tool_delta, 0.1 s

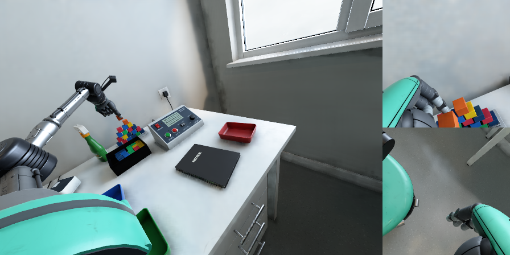R 132 599 -444, -24 94 -23, 67 33 66, 96, tips 15 -12 123, 21 106 124, 4 106 125, -13 107 122, -28 104 102. L -461 183 653, 11 96 26, 72 10 -69, 11, tips 15 -28 124, 15 -65 125, 7 -45 63, -10 -43 56, -22 -42 51. Base. Head 48 15. Camera 1115, -14 48 86, 96 28 0

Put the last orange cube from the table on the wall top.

R500500500t500500500i500500500m500500500r500500500 L496486502500500499489t501488497i502511496m500500500r500501500l501501500 B500500500 E500501
